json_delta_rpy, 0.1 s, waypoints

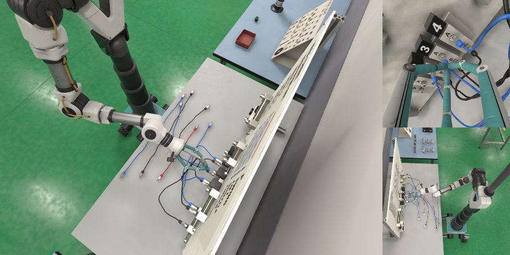R 663 -192 139, 89 12 -43, -42 -8 -90, 0, tips 0 -1 196, 4 6 198, -5 5 197. Base. Camera 710 -396 1038, -22 33 -92, 81 59 2

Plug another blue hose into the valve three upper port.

{"arm": {"position": {"x": -8.1, "y": 0.3, "z": -0.7}, "rotation": {"roll": 0.2, "pitch": -0.4, "yaw": 0.4}, "grip": 0.10, "thumb": {"thumb_x": 0.0, "thumb_y": 11.5, "thumb_z": -5.5}, "index": {"index_x": -19.4, "index_y": -14.9, "index_z": -9.9}, "middle": {"middle_x": 19.7, "middle_y": -14.3, "middle_z": -9.3}}, "base": {"forward": 0.1, "left": 0.6, "turn_left": 0.0}}
